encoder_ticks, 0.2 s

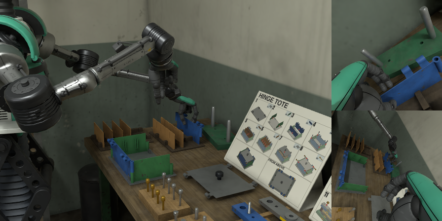R joints 48 70 -33 107 111 -77 -44, 428 -243 354, 6 11 -99, 27 95 12, 25, tips 15 27 124, 24 67 125, 6 67 126, -10 41 66, -21 39 59. L joints 56 29 -61 46 38 -42 37, 672 305 72, 5 1 -100, -98 -21 -5, 23, tips 15 -28 124, 23 -66 125, 6 -66 125, -10 -40 66, -21 -39 60. Torso joints 418. Base. Camera 208 -1320 664, 21 93 -31, 98 -22 0
2596,2840,1678,3260,3308,1172,1543,25,15,27,124,24,67,125,6,67,126,-10,41,66,-21,39,59,2688,2374,1357,2566,2477,1569,2470,23,15,-28,124,23,-66,125,6,-66,125,-10,-40,66,-21,-39,60,418,0,0,2048

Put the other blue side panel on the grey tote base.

2596,2840,1678,3260,3309,1172,1544,25,15,26,124,24,67,125,6,67,126,-10,41,65,-21,39,59,2687,2371,1356,2559,2476,1575,2469,15,15,-31,124,23,-61,125,6,-61,125,-10,-40,66,-21,-39,60,418,0,0,2048
